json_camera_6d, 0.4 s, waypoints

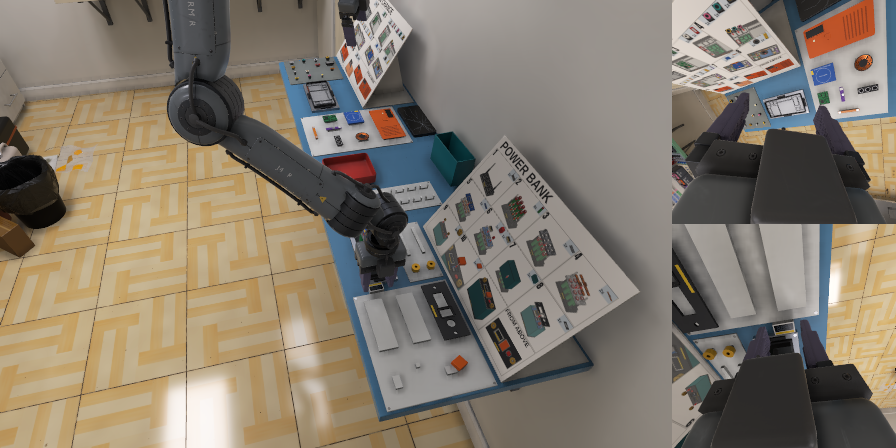R 91 127 920, 1 68 73, -97 18 -15, 46. L 61 -578 1235, 17 41 90, -31 89 -34, 94. Base. Camera 1622, 0 -68 -73
{"right": {"position": [0.091, 0.127, 0.920], "rotation": [0.233, 0.711, -0.664, -0.972, 0.176, -0.153], "gripper": 0.046}, "left": {"position": [0.061, -0.578, 1.235], "rotation": [0.937, 0.218, -0.275, -0.307, 0.888, -0.343], "gripper": 0.094}, "base": [0.000, 0.000, 0.000]}

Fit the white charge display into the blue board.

{"right": {"position": [0.092, 0.144, 0.937], "rotation": [0.233, 0.710, -0.664, -0.972, 0.177, -0.153], "gripper": 0.046}, "left": {"position": [0.061, -0.578, 1.235], "rotation": [0.937, 0.218, -0.275, -0.307, 0.888, -0.343], "gripper": 0.094}, "base": [0.000, 0.000, 0.000]}
